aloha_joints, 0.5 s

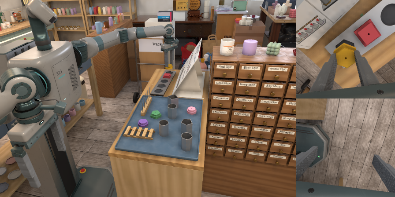R joints 99 94 -66 135 -66 113 -134, 306 -470 239, 0 0 -100, 0 -100 0, 128. L joints 80 76 -76 71 86 -94 -43, 538 710 84, 0 0 -100, -62 -79 0, 40. Torso joints 684. Camera 703 -872 715, -18 85 -50, 98 18 -6
[1.399, 1.324, -1.318, 1.241, 1.505, -1.640, -0.754, 0.32, 1.734, 1.634, -1.156, 2.352, -1.149, 1.977, -2.338, 1.00, 0.684]

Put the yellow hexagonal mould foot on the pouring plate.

[1.344, 1.322, -1.327, 1.237, 1.507, -1.573, -0.753, 0.24, 1.734, 1.634, -1.156, 2.352, -1.149, 1.977, -2.338, 1.00, 0.684]
